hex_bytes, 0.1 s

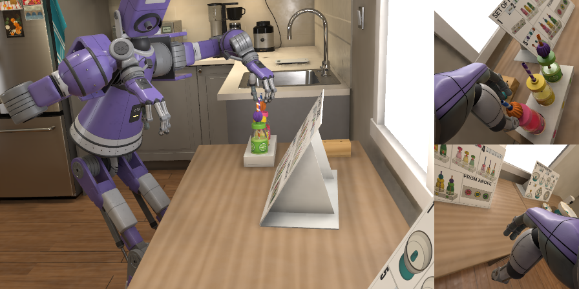R -190 322 1292, 0 100 1, 65 1 -76, 67, tips 15 6 125, 24 88 126, 7 88 125, -10 40 66. L 140 355 1767, 0 100 1, -69 0 72, 43, tips 15 -18 125, 24 -75 125, 6 -76 125, -10 -40 66. Base. Camera 548, -2 28 96, 100 6 0

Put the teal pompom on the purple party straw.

8008008008008008004DA8008008008008008008008008008008008007F97EF7588008008008E9800800800800800800800800800800800800800800800
